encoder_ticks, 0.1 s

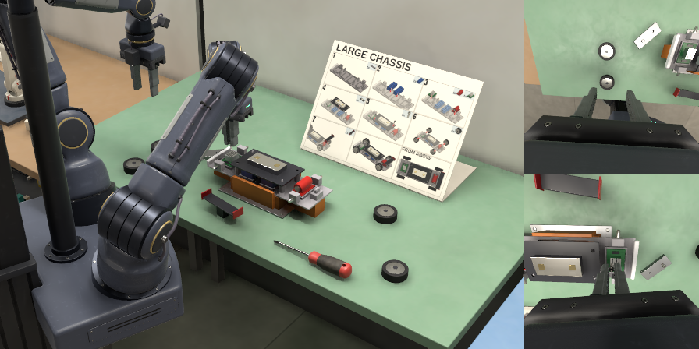R joints -31 61 24 71 -39 73 -142, 447 146 116, 2 -3 -100, -46 89 -4, 8. L joints 1 -8 -9 115 -22 71 19, 310 330 218, 0 0 -100, 37 -93 0, 48. Torso joints 530. Base. Camera -327 -1349 1101, 42 73 -54, 86 -51 -1
1695,2739,2323,2851,1608,2874,428,8,2058,1961,1946,3357,1796,2851,2261,48,530,0,0,2048

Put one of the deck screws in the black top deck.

1730,2690,2325,2932,1600,2850,409,0,2059,1961,1945,3356,1796,2850,2261,48,530,0,0,2048
